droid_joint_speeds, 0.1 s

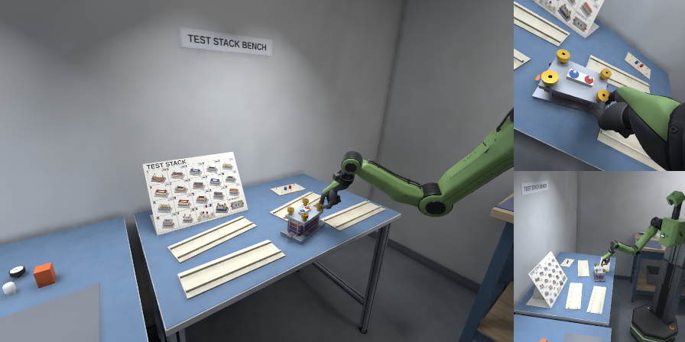R joints 22 13 94 -102 38, 526 -273 100, -23 20 -95, 71 -64 -30, 0, tips 33 78 95, 18 113 120, 5 40 64, -10 37 59. Torso joints 790. Base. Camera 538 614 559, 32 -89 -32, -94 -34 1

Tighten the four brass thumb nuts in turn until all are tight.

[-0.02, -0.01, 0.04, 0.02, -0.05, 1.00, 0.000, 0.000, 0.000, 0.014, -0.011, 0.003, 0.000, 0.000, 0.000, 0.000, 0.000, 0.000, 0.000, 0.000, 0.000, 0.00]
